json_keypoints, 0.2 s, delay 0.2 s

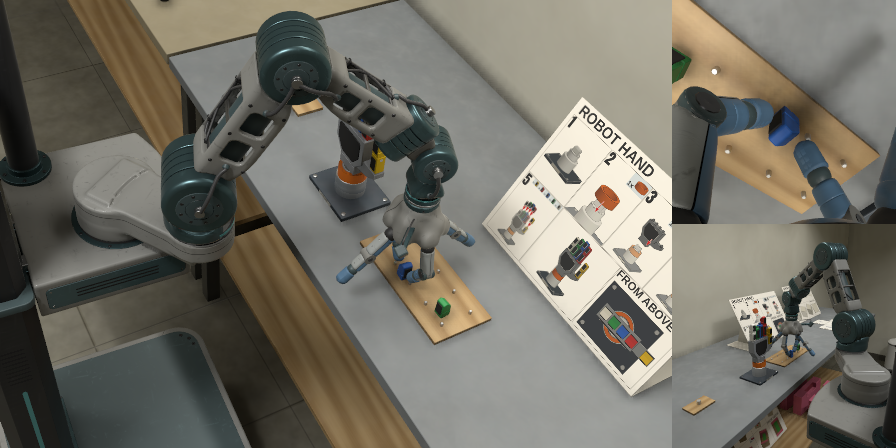R 494 -245 891, 0 0 -100, 3 100 0, 31, tips 0 -25 157, 124 0 138, 0 25 157, -124 0 138. Base. Camera -135 -1031 2044, 35 58 -73, 90 -43 9
{"arm": {"points": [494.6, -245.4, 1011.5, 493.4, -270.7, 891.5, 494.7, -220.0, 891.5], "thumb": [0.0, -24.7, 157.2], "index": [124.1, 0.0, 138.0], "middle": [0.0, 25.1, 157.3], "ring": [-124.0, 0.0, 138.1]}, "base": [0.0, 0.0, 0.000]}

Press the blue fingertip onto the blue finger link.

{"arm": {"points": [494.3, -245.4, 1003.8, 493.6, -269.8, 883.8, 494.8, -221.3, 883.7], "thumb": [0.0, -22.2, 157.2], "index": [124.4, 0.0, 138.5], "middle": [0.0, 22.7, 157.3], "ring": [-123.5, 0.0, 138.5]}}
